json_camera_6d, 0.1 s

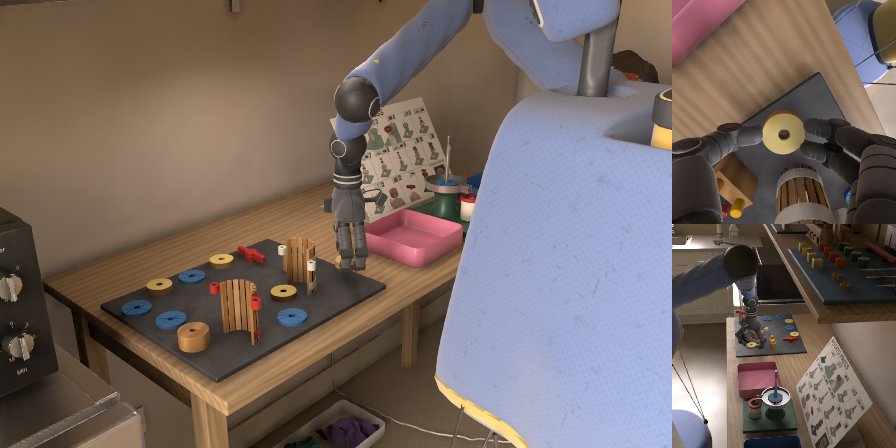R 24 84 1393, 0 93 37, 18 36 -91, 45, tips 0 -36 161, 15 32 160, -15 31 159. Base. Camera 645, 0 -93 -37
{"arm": {"position": [0.024, 0.084, 1.393], "rotation": [0.984, -0.069, 0.166, 0.180, 0.364, -0.914], "gripper": 0.045, "thumb": [0.000, -0.036, 0.161], "index": [0.015, 0.032, 0.160], "middle": [-0.015, 0.031, 0.159]}, "base": [0.000, 0.000, 0.000]}

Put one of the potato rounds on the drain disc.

{"arm": {"position": [0.026, 0.080, 1.393], "rotation": [0.984, -0.068, 0.166, 0.180, 0.364, -0.914], "gripper": 0.030, "thumb": [0.000, -0.032, 0.159], "index": [0.015, 0.027, 0.158], "middle": [-0.015, 0.027, 0.158]}, "base": [0.000, 0.000, 0.000]}
